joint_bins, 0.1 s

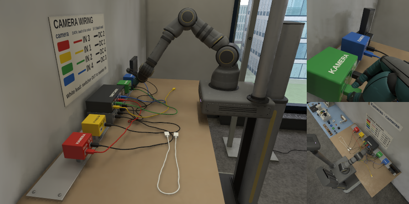R joints 18 47 27 105 80 -58 2, 559 -77 68, 55 -5 -83, -4 -100 4, 0, tips 11 30 104, 13 49 105, 6 38 52. Torso joints 593. Base. Camera 272 1054 495, 13 -90 -41, -99 -14 1

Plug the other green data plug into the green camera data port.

132 127 130 132 123 130 129 0 128 128 128 128 128 128 128 128 128 128 128 128 128
